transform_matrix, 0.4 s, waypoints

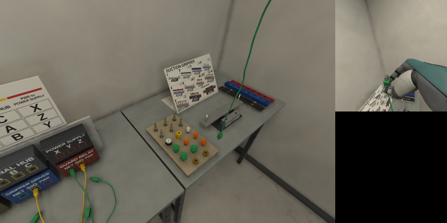R 347 458 705, 0 88 -47, 96 14 26, 3, tips 16 34 124, 17 59 125, 7 45 62. Base. Head 60 41. Camera -17 246 708, 37 65 -66, 87 -50 0
matrix: -0.293 0.956 -0.004 0.347 0.448 0.141 0.883 0.458 0.845 0.257 -0.470 0.705; gripper: 0.003; thumb: 0.016 0.034 0.124; index: 0.017 0.059 0.125; middle: 0.007 0.045 0.062
base: 0.000 0.000 0.000
head: 1.049 0.723

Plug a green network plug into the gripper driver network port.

matrix: -0.293 0.956 -0.002 0.347 0.449 0.140 0.883 0.458 0.844 0.258 -0.470 0.705; gripper: 0.000; thumb: 0.018 0.051 0.118; index: 0.019 0.044 0.119
base: -0.087 0.000 0.006
